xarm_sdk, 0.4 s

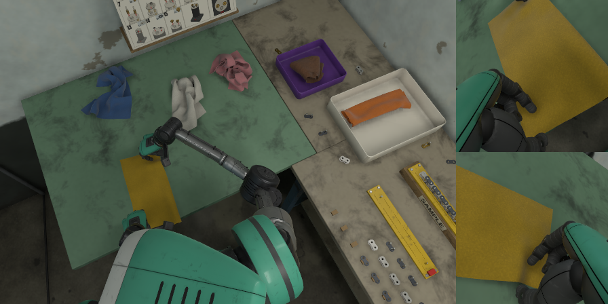R 540 -71 838, -4 -11 -99, 42 90 -11, 17, tips 15 24 124, 15 69 126, 7 43 74, -10 40 66, -21 39 60. L 315 54 839, -14 1 -99, -99 8 14, 17, tips 15 -24 124, 15 -70 126, 6 -43 74, -10 -40 66, -22 -39 60. Base. Camera -14 -92 2042, 35 -17 -92, -45 -89 0
right.set_servo_cartesian([539.6, -71.0, 838.1, -173.5, 0.5, 155.2])
right.set_gripper_position(149)
right.move_thumb(14.9, 24.3, 124.2)
right.move_index(15.1, 68.9, 125.8)
right.move_middle(6.6, 43.4, 74.1)
right.move_ring(-9.7, 40.3, 66.0)
right.move_little(-20.9, 39.1, 59.7)
left.set_servo_cartesian([315.3, 54.2, 839.1, 171.9, 0.0, -94.8])
left.set_gripper_position(150)
left.move_thumb(14.7, -24.5, 124.0)
left.move_index(15.1, -69.6, 125.7)
left.move_middle(6.3, -43.2, 74.1)
left.move_ring(-9.7, -40.2, 65.9)
left.move_little(-21.5, -39.3, 59.9)
base.move(0.0, 0.0, 0.0)

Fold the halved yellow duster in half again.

right.set_servo_cartesian([536.0, -62.3, 836.8, -173.6, 0.4, 160.0])
right.set_gripper_position(160)
right.move_thumb(15.1, 24.9, 124.2)
right.move_index(14.2, 71.4, 126.1)
right.move_middle(6.6, 43.4, 74.2)
right.move_ring(-9.7, 40.4, 65.2)
right.move_little(-20.7, 39.1, 59.7)
left.set_servo_cartesian([300.8, 41.5, 837.8, 171.8, 0.0, -89.9])
left.set_gripper_position(147)
left.move_thumb(14.8, -24.4, 124.0)
left.move_index(14.6, -69.5, 125.6)
left.move_middle(6.2, -43.4, 73.7)
left.move_ring(-9.7, -40.2, 66.0)
left.move_little(-21.4, -39.3, 60.0)
base.move(0.0, 0.1, 0.0)
